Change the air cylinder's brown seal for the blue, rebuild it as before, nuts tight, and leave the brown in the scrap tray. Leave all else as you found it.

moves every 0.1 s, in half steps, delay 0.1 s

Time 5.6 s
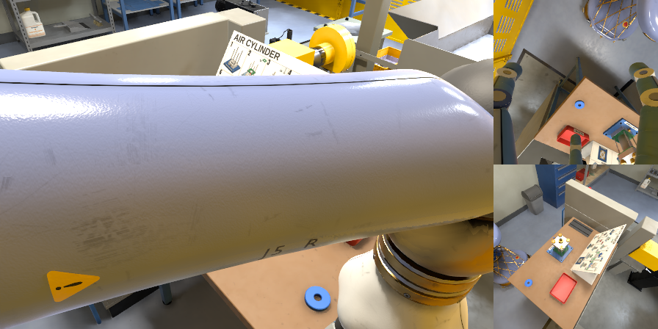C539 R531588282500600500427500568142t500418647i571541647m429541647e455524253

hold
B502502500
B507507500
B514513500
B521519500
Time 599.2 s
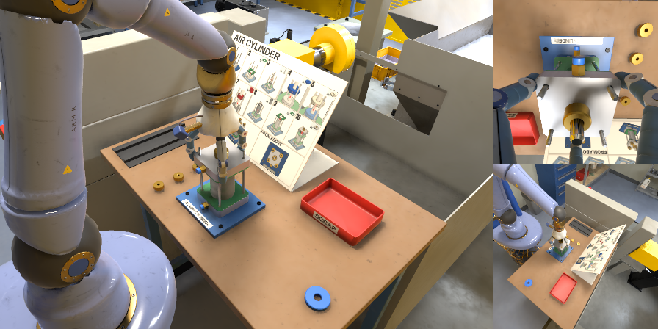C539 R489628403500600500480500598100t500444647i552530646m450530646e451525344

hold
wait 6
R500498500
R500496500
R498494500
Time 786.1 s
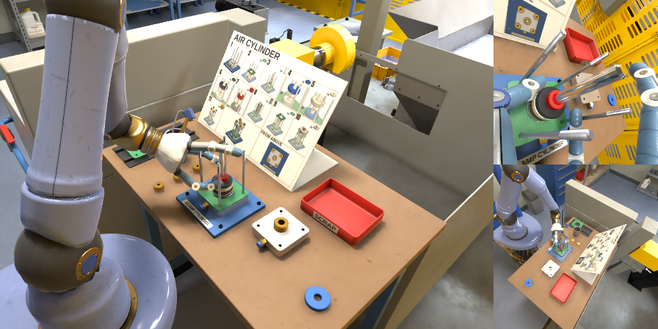C539 R490634402590544494507473404089t500449646i571541647m479512647e451537368

R502508500
R500510500
R500510500
R500510500
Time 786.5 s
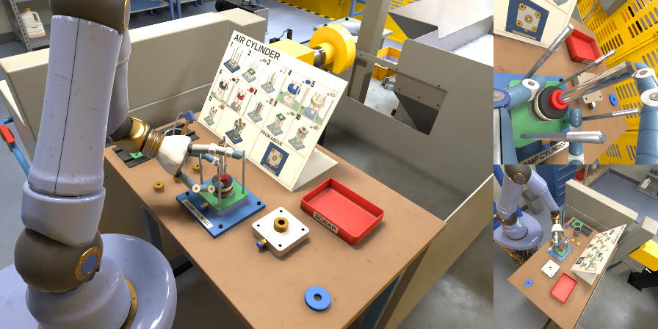C539 R490637402590544494507473404089t500449646i571541647m479512647e452538370

R500510498
R500512498
R500512500
R500510502
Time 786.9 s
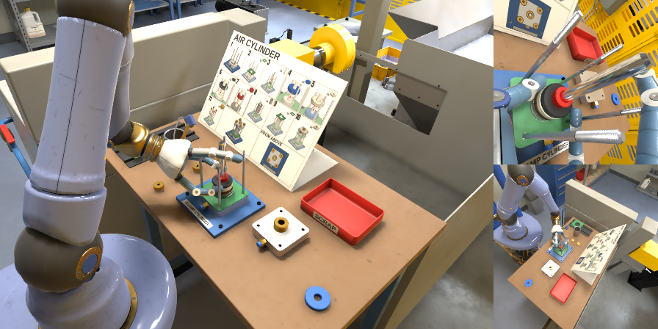C539 R490639402590544494507473404089t500449646i571541647m479512647e452540373

R500510500
R500512498
R500510498
R500506500
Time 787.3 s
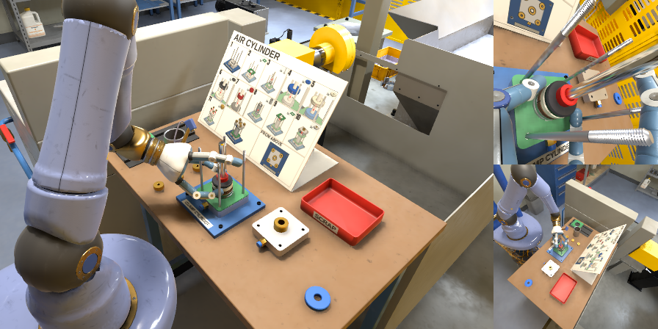C539 R490641402590544494507473404089t500449646i571541647m479513647e453541375

R500504500
hold
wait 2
Rt500506500m505497500
hold
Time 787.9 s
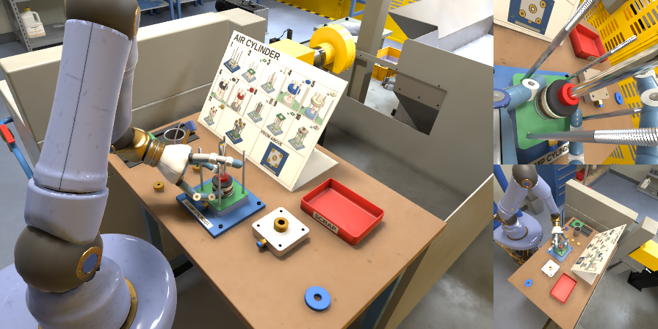C539 R490642402590544494507473404088t500449646i571541647m479513647e453542375

hold
Rt500504500m504497499
Rt500505500m505495499
Rt500507500m506494498
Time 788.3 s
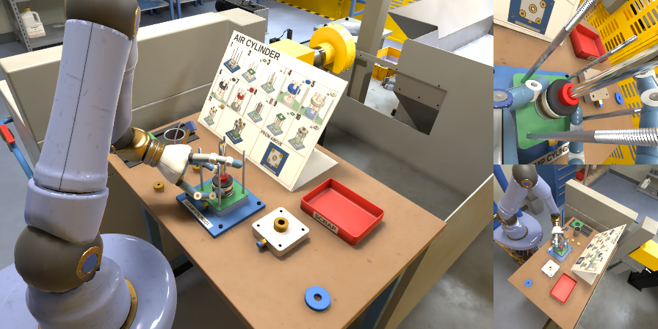C539 R490642402590544494507473404083t500454647i571541647m482511647e453542375

Rt500508500m506493497
Rt500509499m506491496
hold
hold
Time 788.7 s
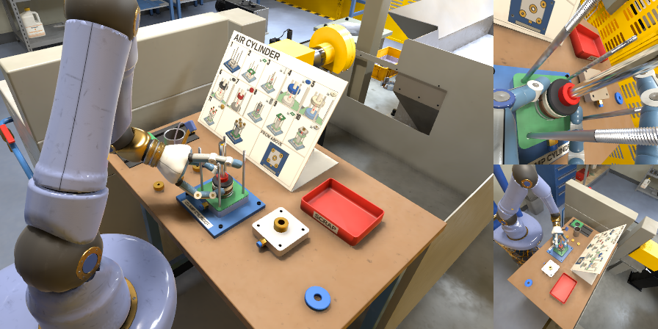C539 R490642402590544494507473404082t500455647i571541647m483511647e453542375

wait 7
R502500500
R502498500
hold
R502498500
hold
hold
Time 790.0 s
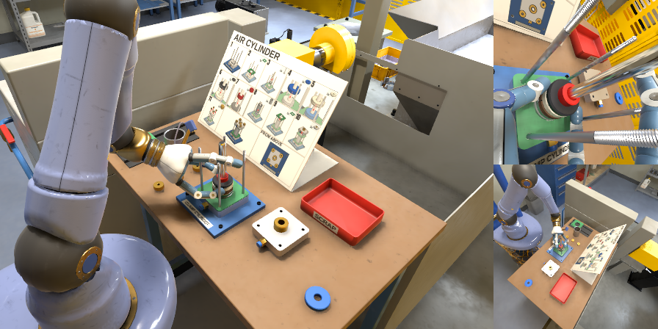C539 R490642402590544494507473404082t500455647i571541647m483511647e453541375

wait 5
R500498500
hold
R500496498
hold
hold
hold
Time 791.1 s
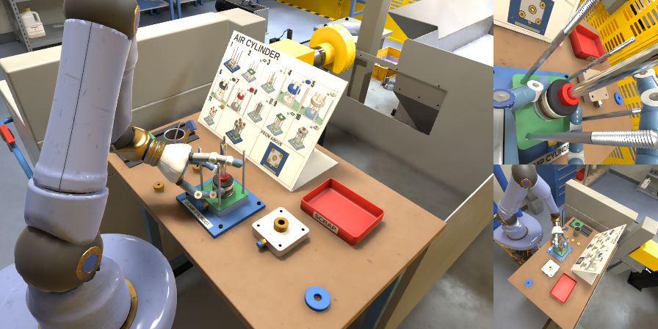C539 R490642402590544494507473404083t500454647i571541647m482511648e453541375

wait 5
R500498500
R500496500
hold
R500496500
hold
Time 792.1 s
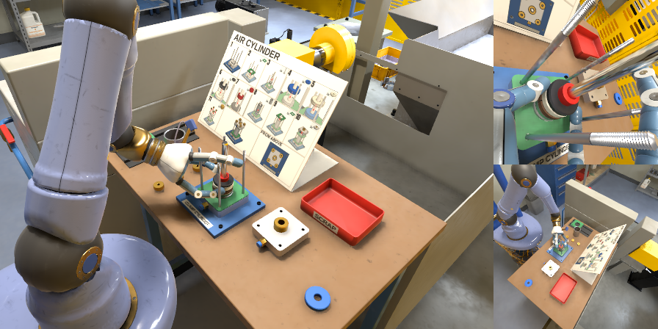C539 R490641402590544494507473404083t500454647i571541647m482511648e453541375

R500496500500500500500
hold
hold
hold
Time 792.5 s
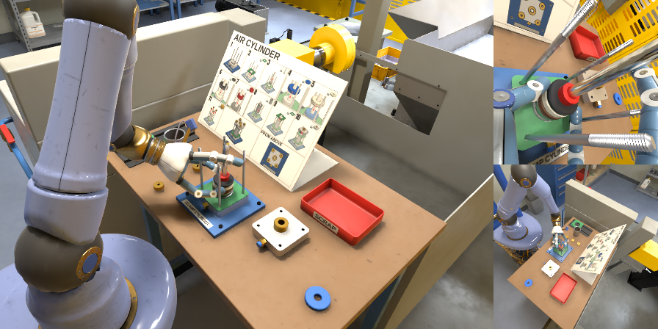C539 R491641402590544494507473404083t500454647i571541647m482511648e453541374

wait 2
R498500500
hold
R498500500
R498502498
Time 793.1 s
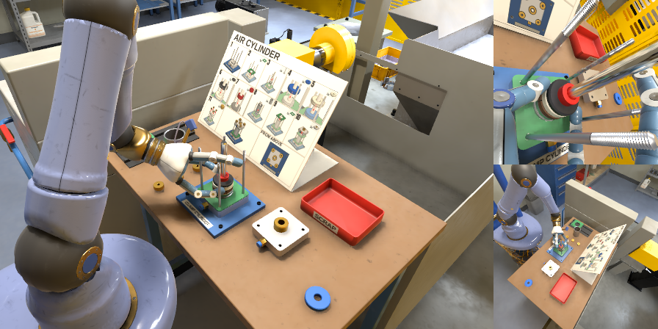C539 R490641402590544494507473404083t500454647i571541647m482511648e453541375

hold
R500500500
R500502500
R500502500
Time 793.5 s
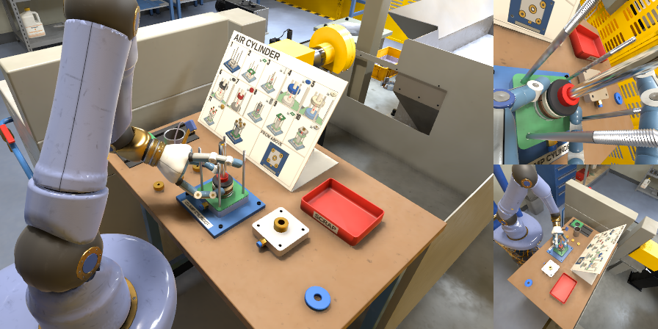C539 R490642402590544494507473404083t500455647i571541647m482511647e453542375

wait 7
Rt500490500m497502500
Rt500486499m496503500
Rt500485499m495503500
Rt500496500m497501500
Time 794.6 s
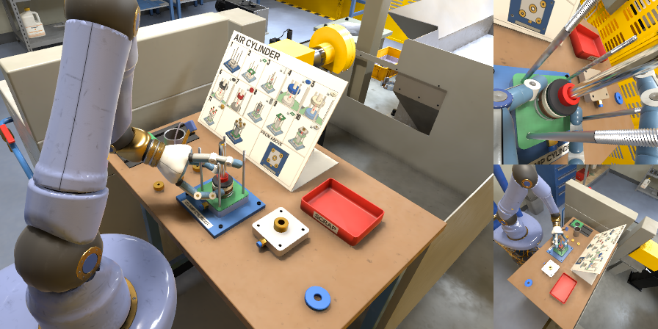C539 R490642402590544494507473404091t500445647i571541647m480513647e453542375

Rt500504500m500499500
Rt500509501m502499500
Rt500511500m502499500
Rt500504500
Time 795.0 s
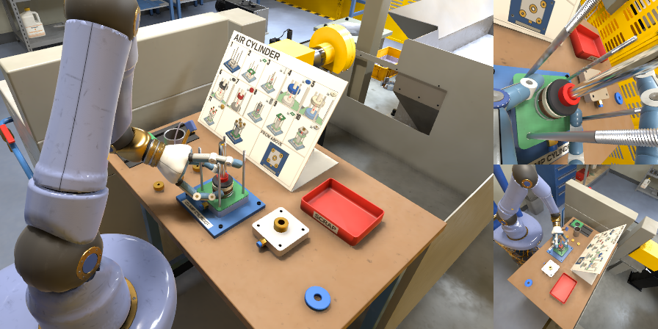C539 R490642402590544494507473404088t500450647i571541647m479513647e453542375

Rt500498500m500500499
Rt500494499
Rt500496500m499499499
Rt500499500
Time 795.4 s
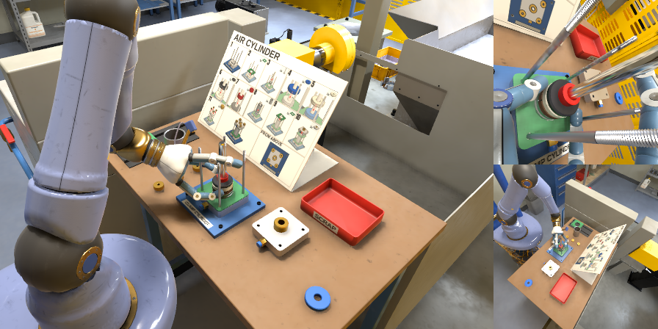C539 R490642402590544494507473404088t500449647i571541647m480513647e453542375

hold
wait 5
R500498500
R500494500
R500492500
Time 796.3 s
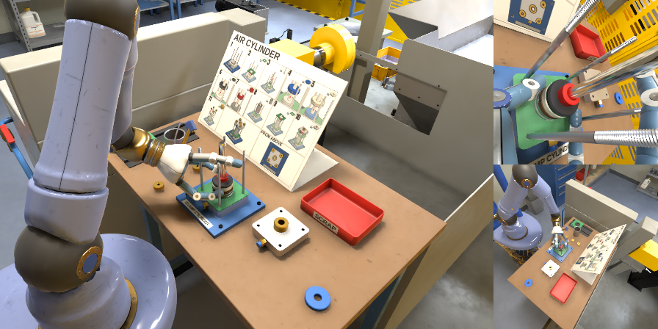C539 R490642402590544494507473404089t500449647i571541647m479512646e453541375

R500490500
R500490500
R500490500
R502488498
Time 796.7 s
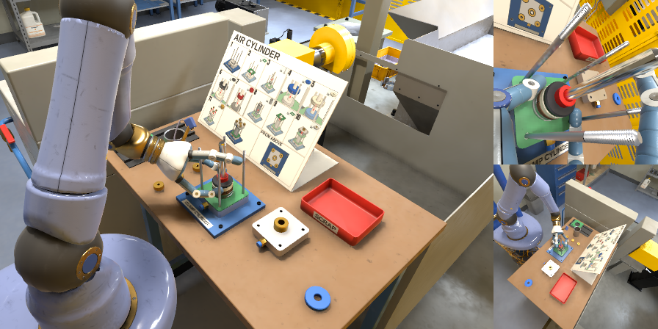C539 R490640402590544494507473404089t500449647i571541647m478512646e452540373

R502488498
R502488500
R502486500
R502488500
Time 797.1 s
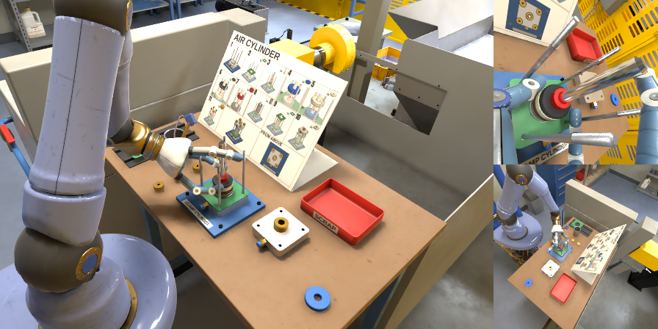C539 R491637402590544494507473404089t500449647i571541647m479512646e452538370

R500490500
R500494500
hold
hold
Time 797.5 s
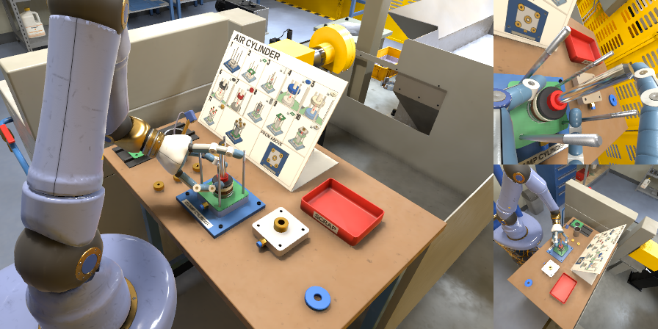C539 R491636402590544494507473404089t500449647i571541647m479512646e451537369

Rt500504500m503499500
Rt500513500m504498501
Rm504498501
Rt500512500m505498501
Rm505497500
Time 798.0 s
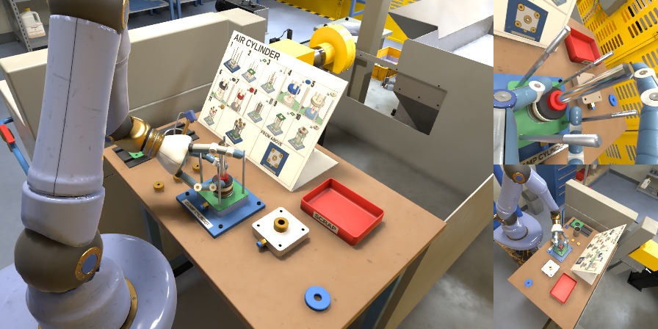C539 R491636402590544494507473404078t500461647i571541647m482510647e451537369

Rm504498499
hold
hold
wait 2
R498502504
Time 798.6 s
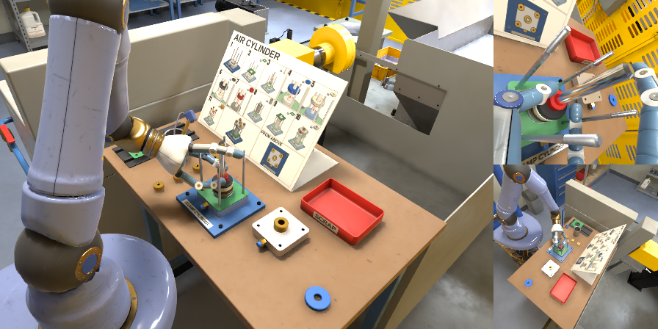C539 R491636402590544494507473404072t500466647i571541647m486508647e451537369

R495504506
R497504508
R499502506
hold
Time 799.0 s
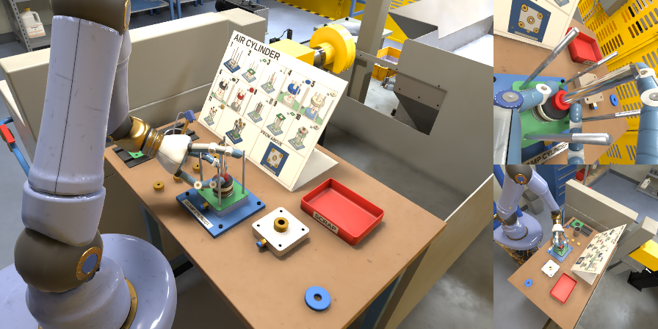C539 R490636403590544494507473404072t500466647i571541647m486508647e452538371

hold
R500500500
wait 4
R500502500
R498504500
R498504500
R500504500m500499500e510504505
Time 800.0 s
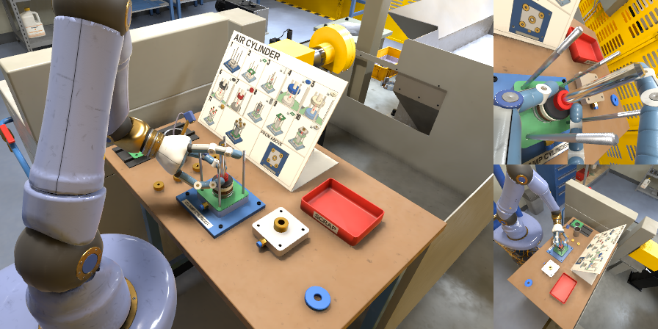C539 R490637403590544494507473404072t500466647i571541647m487508647e452539372

R500504500m500498500
R500504500
R500504500
R500504500m499499500
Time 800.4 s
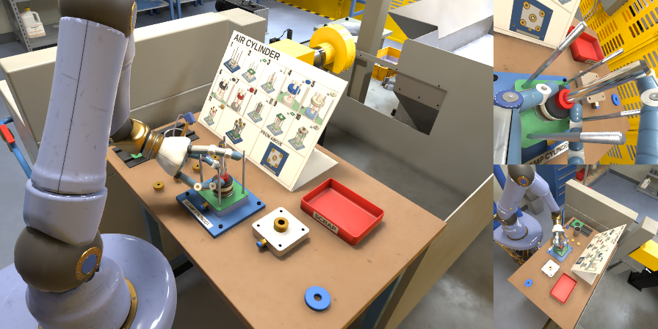C539 R490638403590544494507473404071t500466647i571541647m487508647e453540373

hold
Rm497498501
Rm496498501
Rm494498502
Rm493498502
R500502502m492498502
R500504500m491497502
R500506500m490497502
R500508500m489497502
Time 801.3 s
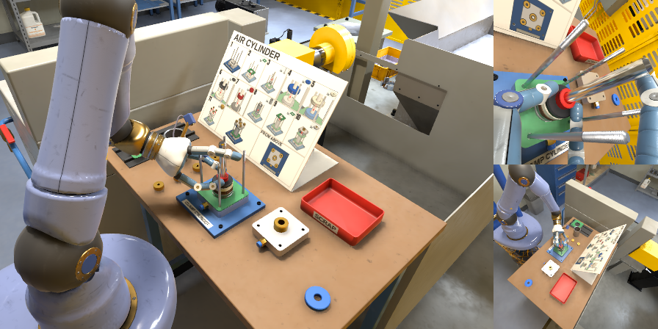C539 R490638403590544494507473404071t500466647i571541647m488508646e453540373

R500508502t500501499m487497502
R502508500m492499502
R504510498m496500502
R502510498m498501503
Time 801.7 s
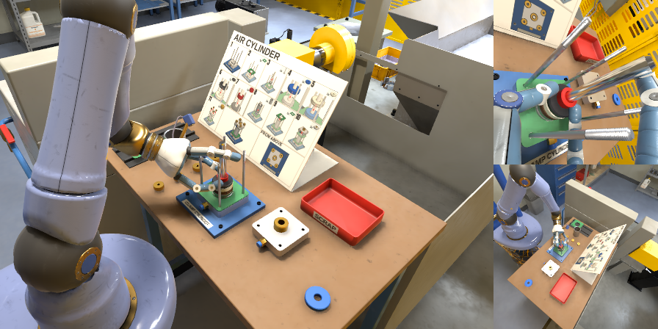C539 R489639403590543494507473404071t500467646i571541647m487507645e453540374

R504510500t500499501
R504512498m495500504
Rm491499505
Rt500501500m488497504
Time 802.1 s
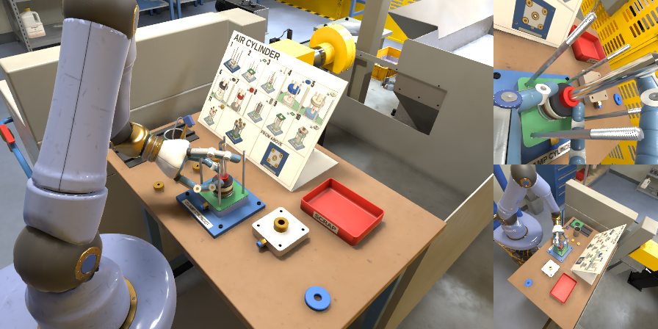C539 R489640403590544494507473404070t500465647i571541647m492510646e453541375

Rt500502500m485496504
Rm484495503
R502500500500500500500m487497502
R502500498498500500500t500501500m482497503
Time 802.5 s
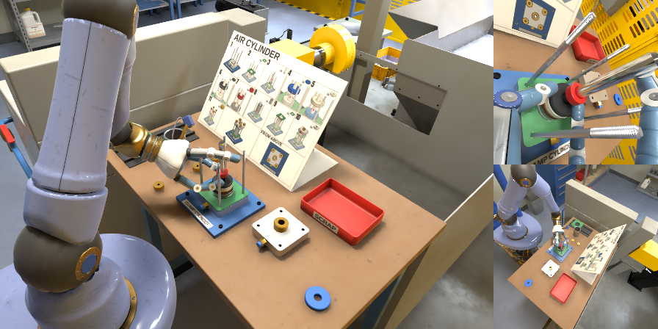C539 R489640403590544494507473404069t500465647i571541647m491507645e453540374

R502504498498500500500m486499503
Rm493501503
Rm496502504
Rm496502504
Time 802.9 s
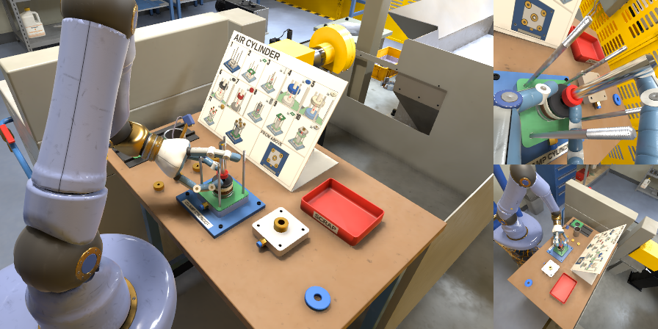C539 R489639403590543494507474404070t500465647i571541647m489507645e453540374

Rm494501504
Rm493499503
hold
Rm491498502
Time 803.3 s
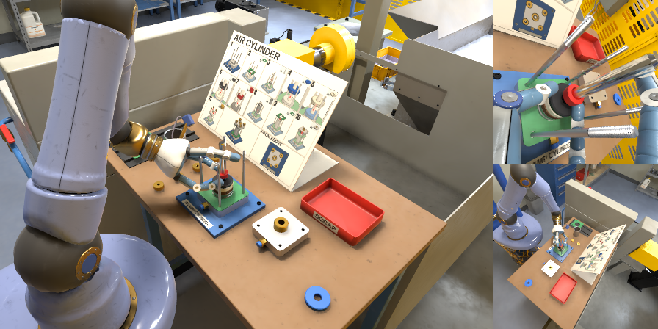C539 R489639404590543495507473404070t500466647i571541647m491509646e453540374

R506504497m490498502
Rm489498502
hold
R504506498498500502500m492500503
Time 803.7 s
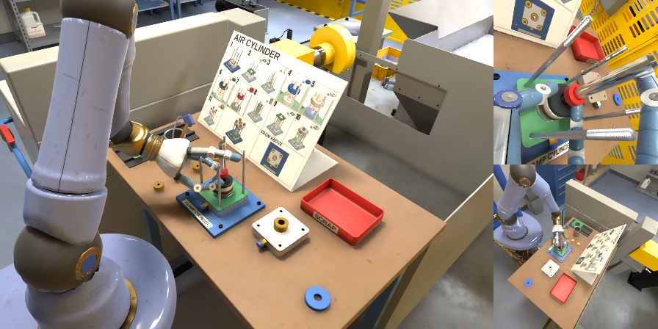C539 R489639403590543495507474404070t500466647i571541647m489507645e453540374

hold
Rm494501503
hold
Rm492500504
